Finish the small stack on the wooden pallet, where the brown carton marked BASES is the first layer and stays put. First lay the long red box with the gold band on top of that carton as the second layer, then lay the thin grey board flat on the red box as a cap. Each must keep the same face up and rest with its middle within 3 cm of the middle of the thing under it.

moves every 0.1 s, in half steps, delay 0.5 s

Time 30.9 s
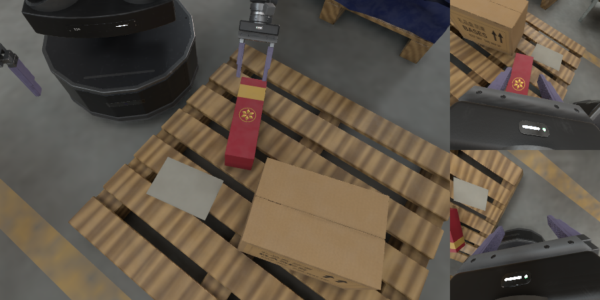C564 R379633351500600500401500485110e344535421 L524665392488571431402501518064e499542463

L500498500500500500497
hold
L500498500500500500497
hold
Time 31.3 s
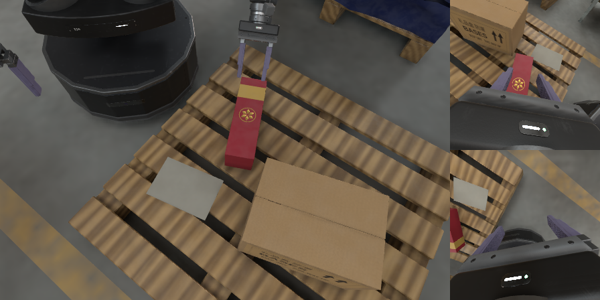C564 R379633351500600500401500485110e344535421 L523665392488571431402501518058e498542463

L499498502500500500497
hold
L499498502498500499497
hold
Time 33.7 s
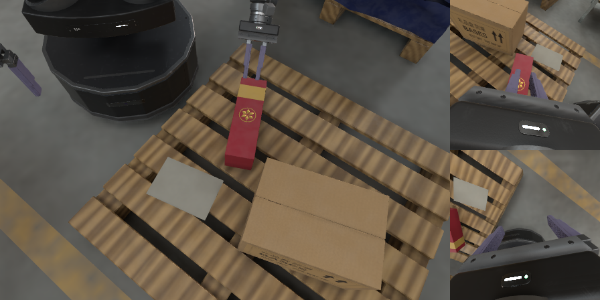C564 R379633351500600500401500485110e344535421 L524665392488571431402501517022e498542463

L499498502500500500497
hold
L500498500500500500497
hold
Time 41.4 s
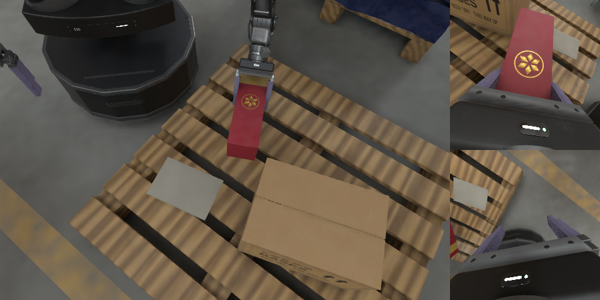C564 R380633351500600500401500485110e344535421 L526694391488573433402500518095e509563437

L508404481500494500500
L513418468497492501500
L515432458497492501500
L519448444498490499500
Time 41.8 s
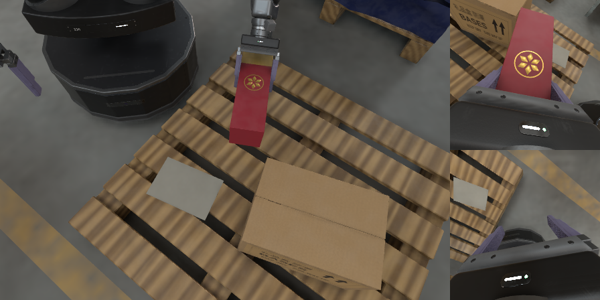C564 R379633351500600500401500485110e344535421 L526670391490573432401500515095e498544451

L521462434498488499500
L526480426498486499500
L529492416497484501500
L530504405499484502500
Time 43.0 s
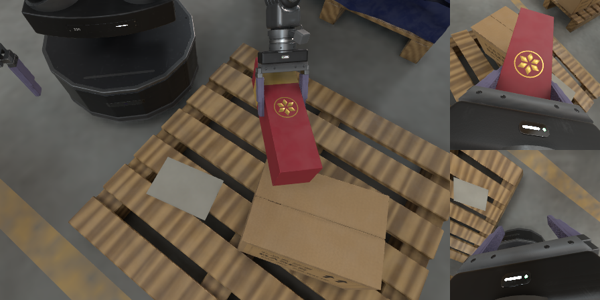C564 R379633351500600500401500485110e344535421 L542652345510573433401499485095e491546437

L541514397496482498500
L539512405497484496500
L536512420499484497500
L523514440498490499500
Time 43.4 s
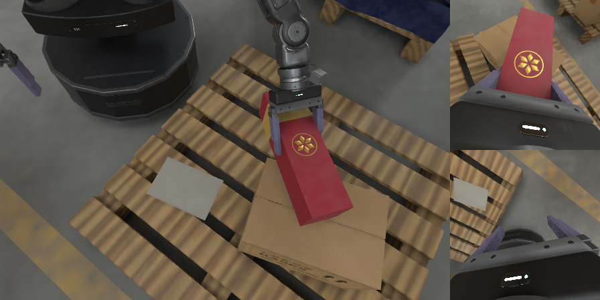C564 R379633351500600500401500485110e344535421 L551656322519574435404499471095e489560418

L514520462496494498500
L507524483
L500524496
L502516501
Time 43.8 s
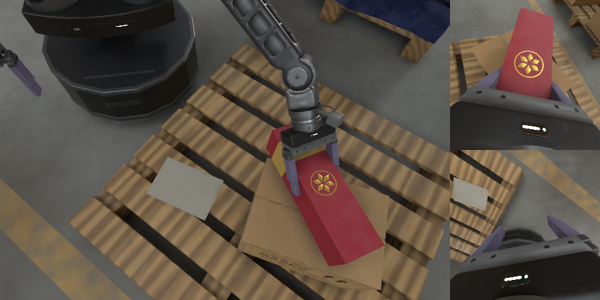C564 R379633351500600500401500485110e344535421 L560660302528574439409500459095e486585403

L501508498
L500504500
hold
hold
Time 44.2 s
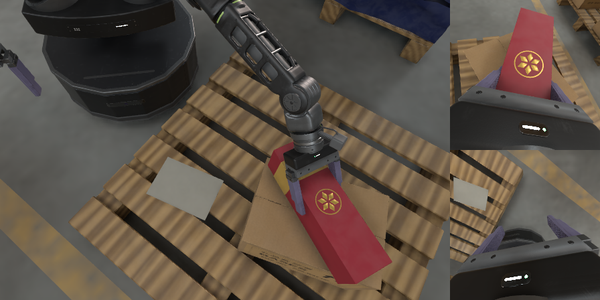C564 R379633351500600500401500485110e344535421 L561666296530573439410500456095e489597402

L499496502
hold
hold
hold
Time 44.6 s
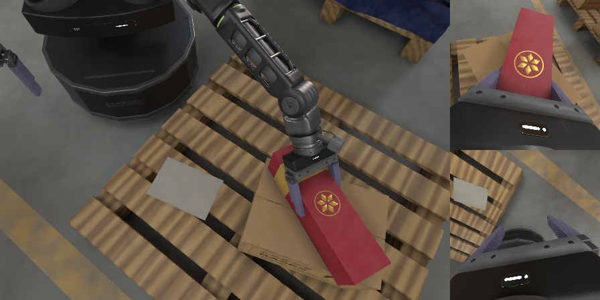C564 R379633351500600500401500485110e344535421 L561667296530573438410500456095e489598402

hold
L499496502
hold
hold
hold
L499498502500500500515
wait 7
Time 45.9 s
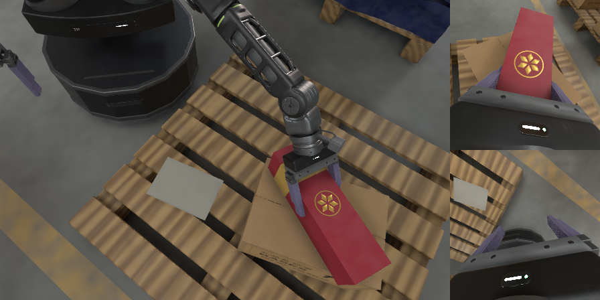C564 R379633351500600500401500485110e344535421 L561667296530573438410500456095e489598402

L497488505
L496478512
L490460522
L484444530
L475428534501504498500
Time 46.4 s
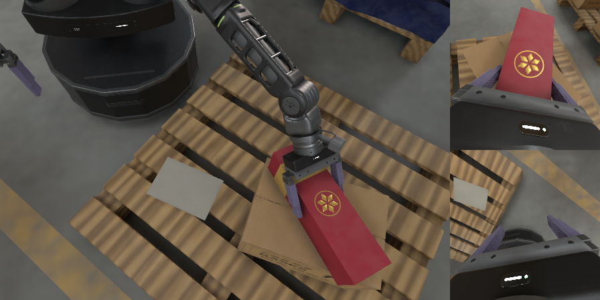C564 R379633351500600500401500485110e344535421 L561667296530573438410500456110e489598402

L468424535501510494460
L454416530500520484460
L439418524499530477460
L430440521498536474500
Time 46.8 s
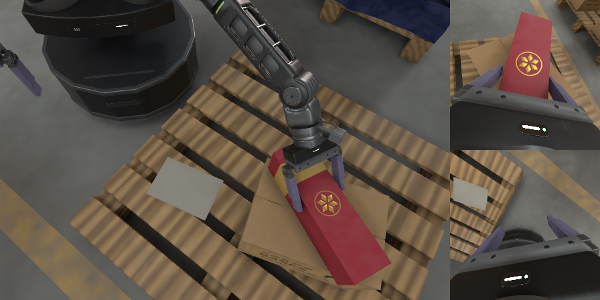C564 R379633351500600500401500485110e344535421 L560659300530573438410500456110e485585403

L427472518497540471460e526440566
L445496514498532478460e538470552
L466514509499520486460e542494536
L475522509498514490460e551506532
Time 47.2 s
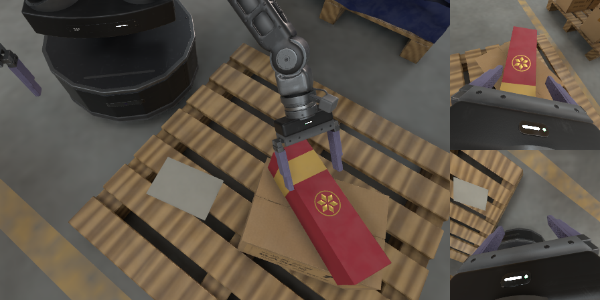C564 R379633351500600500401500485110e344535421 L550642307529569433405510470108e481562412

L475524509500514491466e565518539
L476520510500514491500e571526545
L476516507498514490500e568532543
L464528508499522486500e570546542
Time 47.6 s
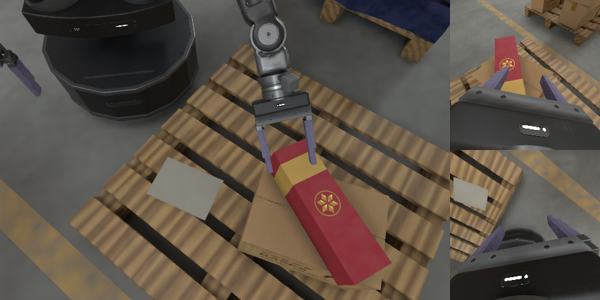C564 R379633351500600500401500485110e344535421 L538640309524563426404525491072e488553424

L451546510495530479500e577566543
L443558513494536474500e572578539
L433562512493540471500e561584530
L424570514494544469500e550586525
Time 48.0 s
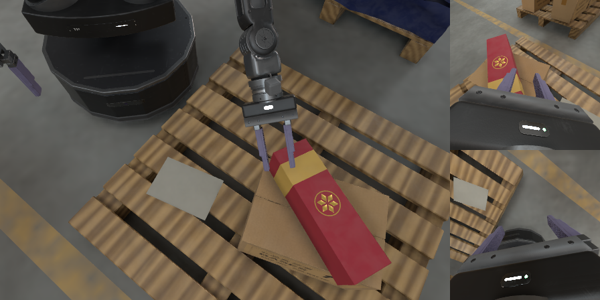C564 R379633351500600500401500485110e344535421 L533646312521562424405533500038e502558433

L420574518495544468500e542590520
L416576521496544469500e533588515
L421578521495542470500e523586508
L423580520494544469500
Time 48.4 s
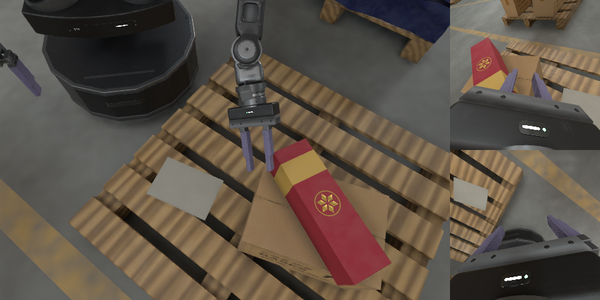C564 R379633351500600500401500485110e344535421 L521658314512556418416550522038e517573441

L423578525495544468500
L424576527496542469500
L422578527496542469500
L422578524496544469500
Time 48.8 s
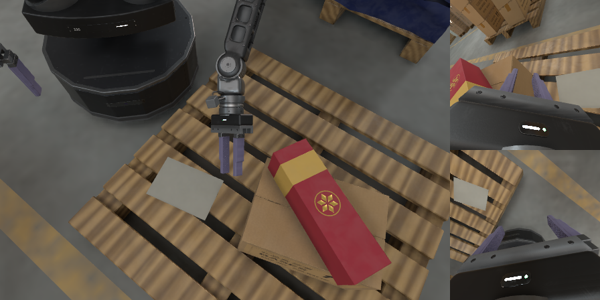C564 R380633351500600500401500485110e344535421 L504675318497553415442568544038e524591444

L422576527496542469500
L428570525497540471500e487548482
L437562521497534476500
L451550519497528480500
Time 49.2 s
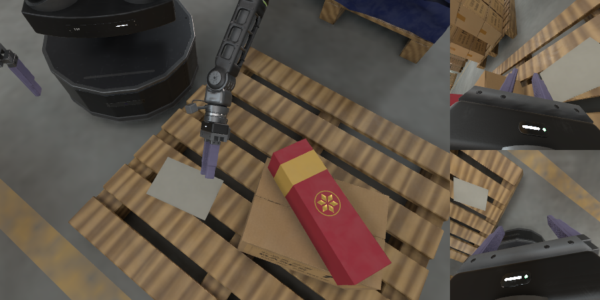C564 R379633351500600500401500485110e344535421 L487693324482552417477580555038e525606443

L466532513499520486500
L483520507500510491500e492498482
L495508502e494496486
hold
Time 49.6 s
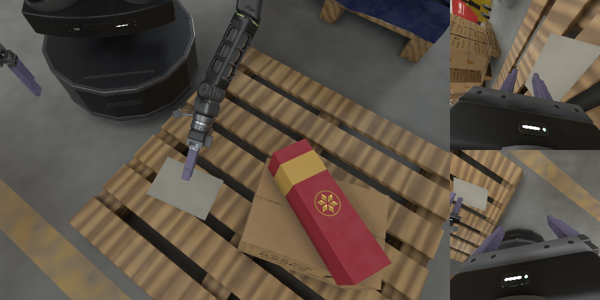C564 R379633351500600500401500485110e344535421 L471709329470555422512583555038e522617439

hold
hold
hold
L500504500
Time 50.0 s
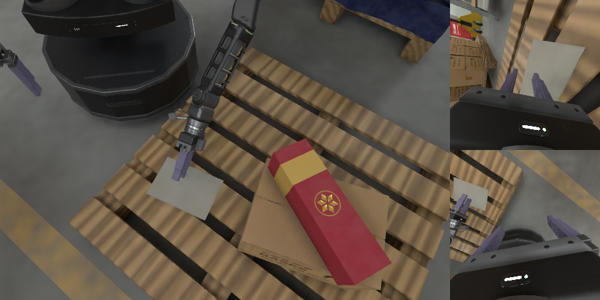C564 R379633351500600500401500485110e344535421 L467714330467557425523582552038e520618436

L500512500
L501524503
L501532503500502500500
L499532502
L499526502
L500518500
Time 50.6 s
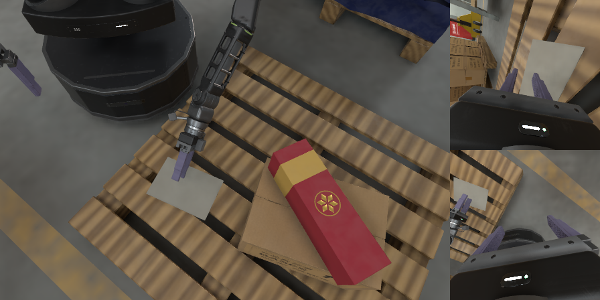C564 R379633351500600500401500485110e344535421 L467715330467557425523582552038e520620436

L498510499
L489508499
L477506497
L450504491
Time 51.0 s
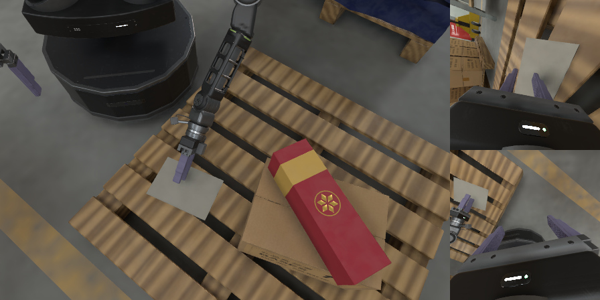C564 R379633351500600500401500485110e344535421 L466722331466557425523582552038e519627438

L428504486
L416504487e464490440
L415506489
L417508490
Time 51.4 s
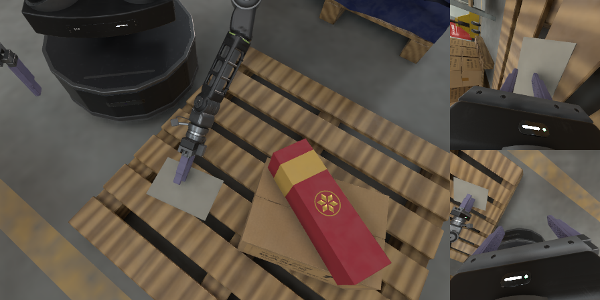C564 R379633351500600500401500485110e344535421 L466723330466557425523582552037e518628436

L417508490e447490438
L416510491
L413512492
L408510494
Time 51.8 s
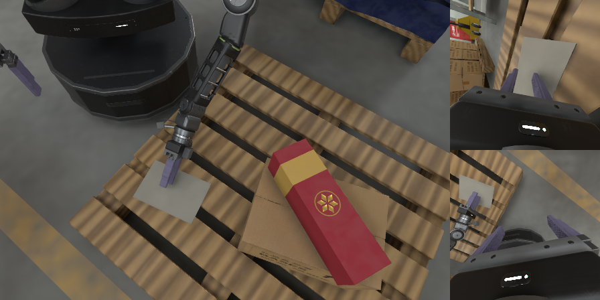C564 R379633351500600500401500485110e344535421 L451723327466557425523582552038e511625424

L404510494e438514460
L406510493e431508459
L412510494e423498457
L425510496
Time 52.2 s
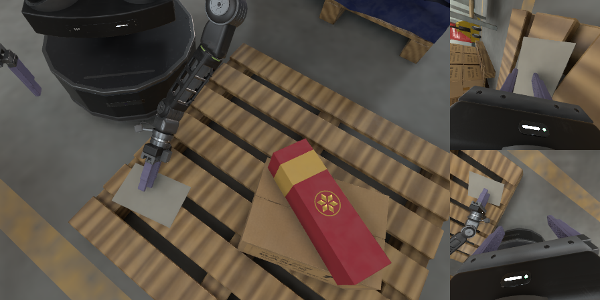C564 R379633351500600500401500485110e344535421 L434723324466556425523583551037e500623412

L443510501
L466508504
L482506504
L491496504
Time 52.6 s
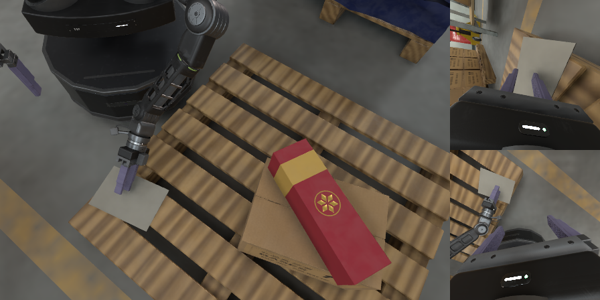C564 R379633351500600500401500485110e344535421 L416723321466556425523583551037e485623403

L492486511
L495480527
L497482548e518490505
L495494570e520500509
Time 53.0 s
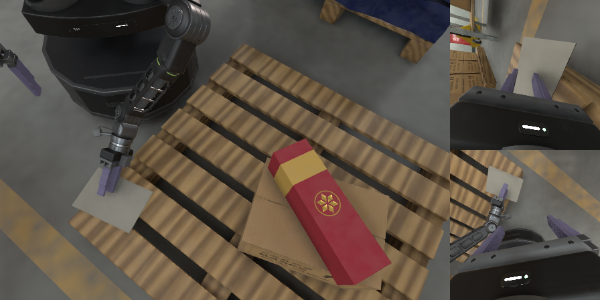C564 R379633351500600500401500485110e344535421 L406723320467557425523582552037e479622400

L492500579e518508509
L492506579e513514509
L494512567e507520508
L495522531
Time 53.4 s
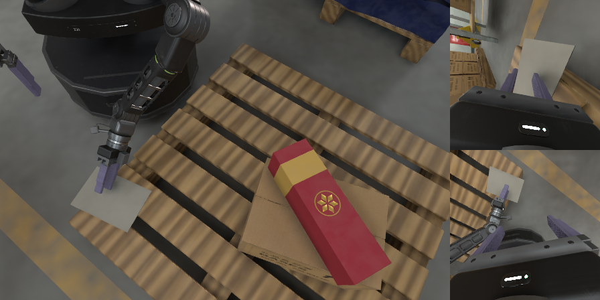C564 R379633351500600500401500485110e344535421 L405720325466557425523582552038e481619400

L494530499
L492530482
L487526473
L487520468
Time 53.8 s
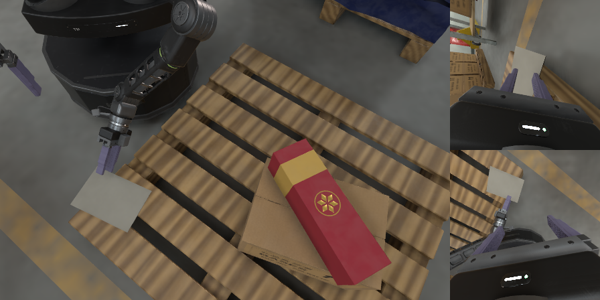C564 R379633351500600500401500485110e344535421 L404721342466557425523582552038e484621402

L488516471
L492510477e487514500
L494506486
L498502490
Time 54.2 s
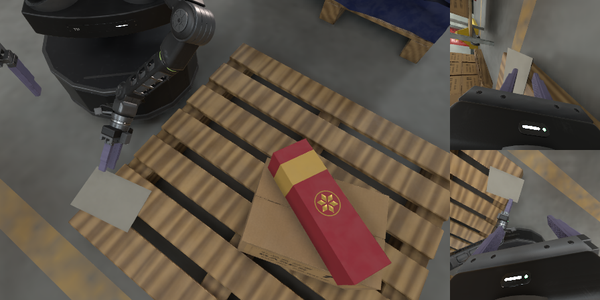C564 R379633351500600500401500485110e344535421 L402727341466557425523582552038e480626402

hold
hold
hold
L503492504497500501462
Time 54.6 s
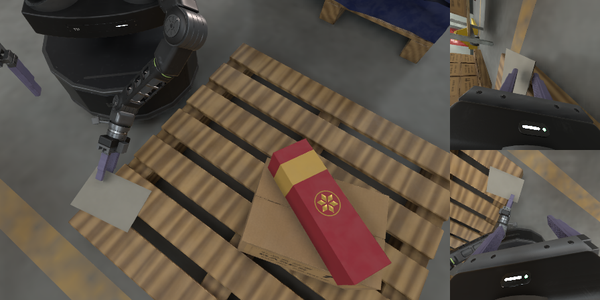C564 R379633351500600500401500485110e344535421 L400731335466557425523582552038e477629401

L503484504
L501472498491500504500
L497458494486500506500
L494456490486500506500e514506508
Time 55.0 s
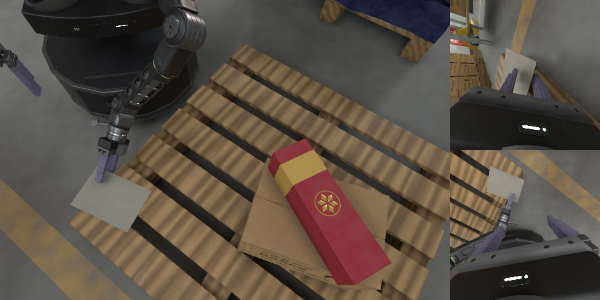C564 R379633351500600500401500485110e344535421 L399731335466557425523582552038e477629401

L493460487487500507500e511504506
L494466490491500504500e504496500
L493468492495500502500e502488496
L493468492e503482495
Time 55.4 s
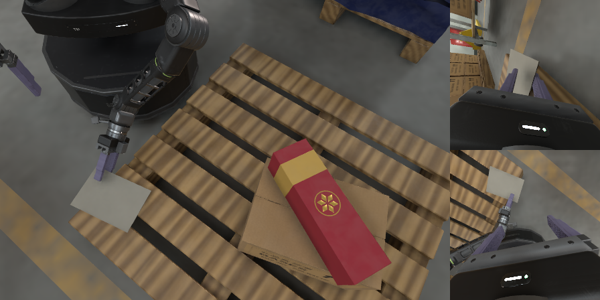C564 R379633351500600500401500485110e344535421 L399725334465552422521586547030e479628402

L497472496e504474493
L497462496e504470493
L496458500e507468495
L497472501
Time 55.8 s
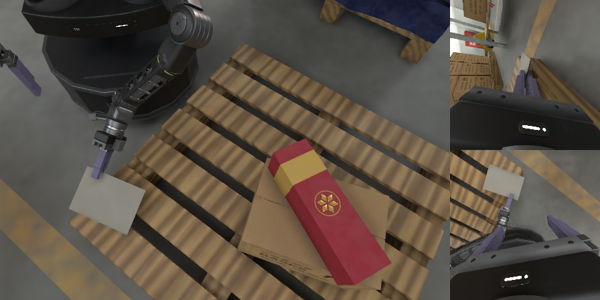C564 R379633351500600500401500485110e344535421 L398717331463544418518590540003e481627402

L500490500
hold
hold
hold
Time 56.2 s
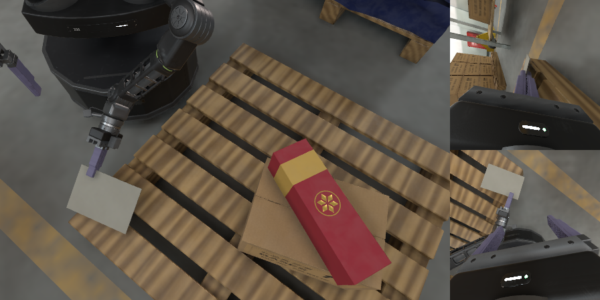C564 R379633351500600500401500485110e344535421 L397709331463545419518589541001e482621401

hold
hold
L503498499
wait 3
L511490497498498499500
L528480490496494500500
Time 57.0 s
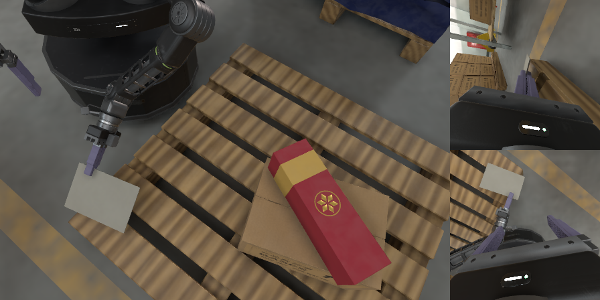C564 R379633351500600500401500485110e344535421 L397708331463545419518589541001e483620401

L554464484496490500500
L575450479494486499500e542468515
L589438473491482500500e548464521
L600432470489482499500e550452525
L603432469489482499500e548454528
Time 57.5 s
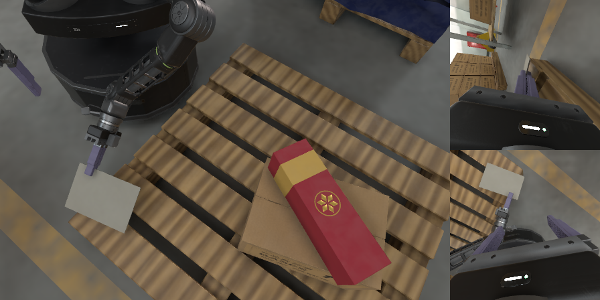C564 R379633351500600500401500485110e344535421 L399707330464545418518589541001e484619401

L604434472489480499500e542458527
Re502504501 L600434474489480499500e537458529
L598432473491480500500e532456529
L602428471489480499500e530452529
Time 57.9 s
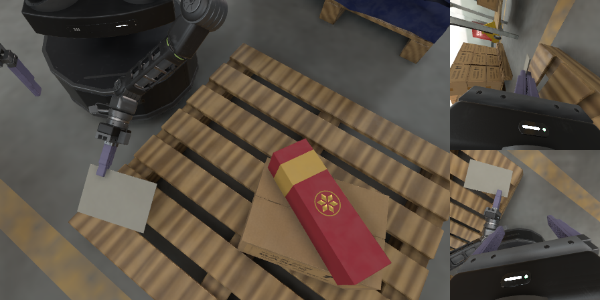C564 R379633351500600500401500485110e344535421 L416696325474540412514591538001e494609405

L606430471489480499500e529458534
L607428469489480499500e529460536
L607428469489480499500e521458532
L606426471489480499500e516458529
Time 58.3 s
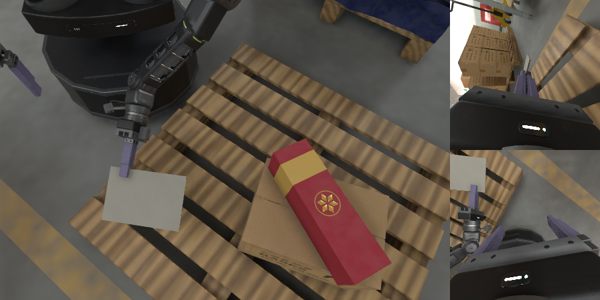C564 R379633351500600500401500485110e344535421 L439681319487534407509594533001e503599412

L605430477490480497500e513462530
L604436479490480497500e511470526
L603440478489480499500e509480521
L606452475489478499500e507492513
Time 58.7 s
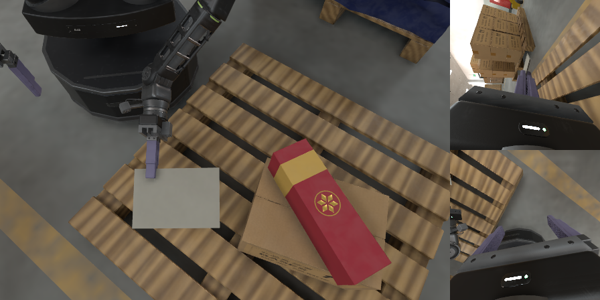C564 R379633351500600500401500485110e344535421 L462666312502528404505596528001e509589419

L610460473488476498500e505508503
L614472470488474498500e505520496
L616482469487472500500e502534488
L618494470485472499500e499546481
